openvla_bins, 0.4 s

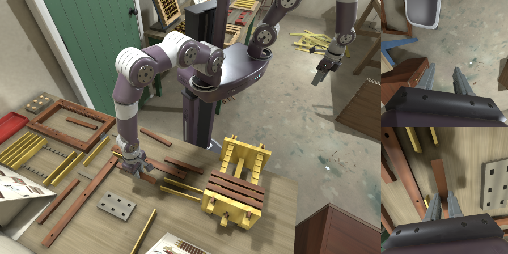R -228 200 864, -3 66 75, -41 68 -61, 20. L 631 -228 976, -2 66 75, 77 -47 43, 44. Base. Camera 845, 2 -66 -75

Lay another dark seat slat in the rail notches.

190 86 68 127 124 129 1 128 128 128 128 128 128 120 128 128 128
